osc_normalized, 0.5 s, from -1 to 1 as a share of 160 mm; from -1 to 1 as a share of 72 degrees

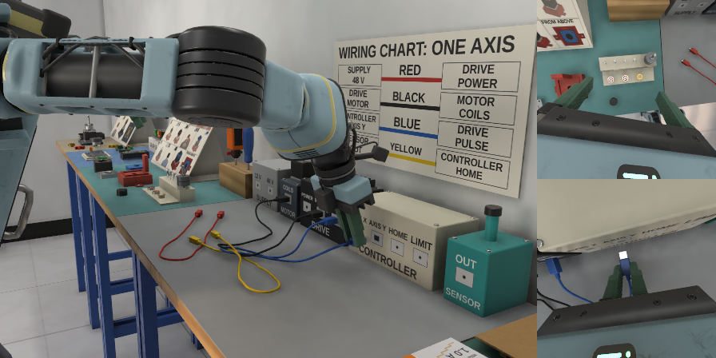R 604 -327 59, 34 0 -94, 0 -100 0, 15. L 403 384 213, 40 -13 -91, -31 -95 0, 110. Base. Camera 78 -989 350, 46 86 -22, 88 -47 0

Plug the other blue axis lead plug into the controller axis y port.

[0.019, 0.000, -0.007, 0.000, 0.000, 0.008, 1.00, 0.000, 0.000, 0.000, 0.000, 0.000, 0.000, -1.00, 0.000, 0.000, 0.000]
